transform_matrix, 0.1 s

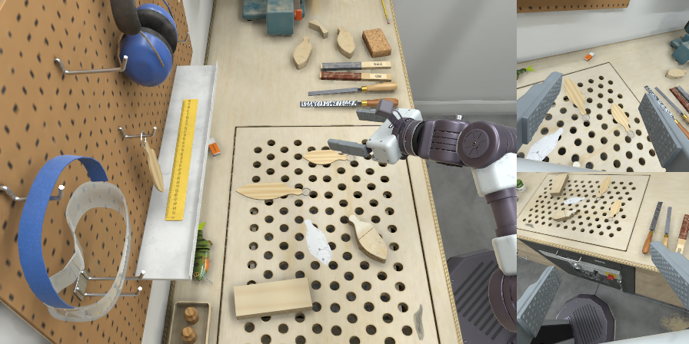R 423 -82 374, 21 76 -61, 96 -27 -2, 104. L 454 457 327, 88 9 -47, 11 -99 2, 89. Camera 61 1012 1086, 47 -37 -80, -68 -73 -5
right matrix: 0.182 0.961 0.207 0.423 0.584 -0.275 0.764 -0.082 0.791 -0.018 -0.612 0.374; gripper: 0.104
left matrix: 0.467 0.111 0.877 0.454 0.067 -0.994 0.090 0.457 0.882 0.016 -0.471 0.327; gripper: 0.089

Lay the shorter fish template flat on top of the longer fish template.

right matrix: 0.181 0.962 0.206 0.425 0.584 -0.274 0.764 -0.081 0.791 -0.018 -0.611 0.373
left matrix: 0.494 0.146 0.857 0.487 0.098 -0.989 0.112 0.455 0.864 0.028 -0.503 0.296; gripper: 0.080
